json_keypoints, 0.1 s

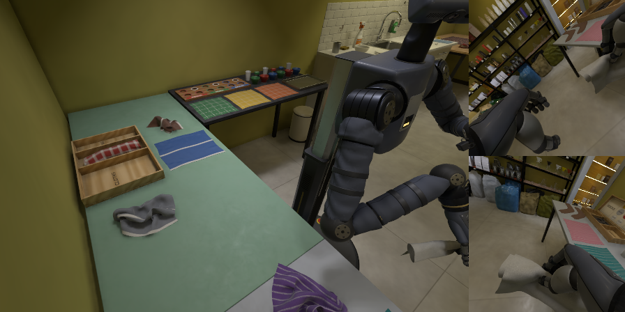R 419 -111 142, 16 28 -95, 87 -48 0, 0, tips 16 38 125, 22 53 126, 4 50 126, -13 48 121, -28 90 109. L 403 122 178, 13 -4 -99, -96 25 -14, 60, tips 15 -9 124, 21 -84 125, 4 -84 125, -13 -85 122, -28 -87 109. Base. Camera 281 -858 732, -61 50 -61, 63 78 2
{"right": {"points": [400.1, -144.8, 256.0, 410.1, -106.2, 142.4, 427.6, -115.9, 142.4], "thumb": [16.5, 38.2, 125.3], "index": [22.5, 53.5, 126.4], "middle": [3.8, 49.8, 126.1], "ring": [-12.9, 48.0, 121.5], "little": [-28.2, 90.3, 108.9]}, "left": {"points": [387.1, 126.6, 296.8, 365.0, 132.0, 172.5, 441.2, 111.7, 183.6], "thumb": [15.2, -9.4, 124.1], "index": [21.2, -84.0, 125.5], "middle": [4.0, -84.1, 125.2], "ring": [-12.7, -84.7, 121.8], "little": [-27.6, -87.2, 109.5]}, "base": [0.0, 0.0, 0.000]}

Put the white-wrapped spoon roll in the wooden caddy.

{"right": {"points": [400.0, -145.8, 256.9, 410.1, -107.2, 143.3, 427.6, -116.9, 143.3], "thumb": [17.0, 58.4, 117.7], "index": [20.4, 40.9, 121.5], "middle": [4.5, 44.1, 123.1], "ring": [-12.7, 48.2, 121.5], "little": [-27.9, 90.2, 109.0]}, "left": {"points": [387.0, 126.5, 296.9, 364.9, 131.9, 172.5, 441.1, 111.6, 183.6], "thumb": [15.3, -9.4, 124.2], "index": [21.3, -84.4, 125.4], "middle": [4.1, -83.9, 125.1], "ring": [-12.6, -84.7, 121.8], "little": [-27.1, -86.4, 109.5]}, "base": [0.0, 0.0, 0.021]}
